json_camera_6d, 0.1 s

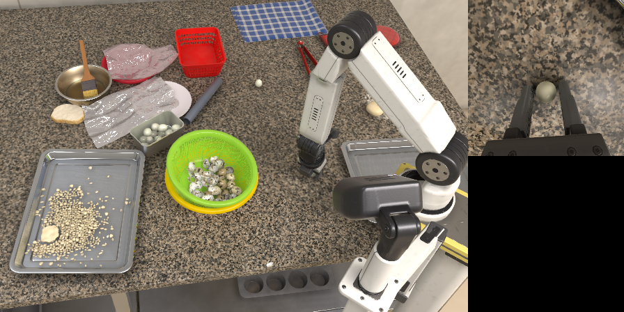R 224 45 1448, 15 41 90, 82 46 -35, 29. Camera 1134, 5 -65 -76
{"arm": {"position": [0.224, 0.045, 1.448], "rotation": [0.558, -0.787, 0.263, 0.816, 0.463, -0.345], "gripper": 0.029}}

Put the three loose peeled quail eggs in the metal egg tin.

{"arm": {"position": [0.224, 0.045, 1.447], "rotation": [0.558, -0.788, 0.262, 0.817, 0.463, -0.344], "gripper": 0.026}}
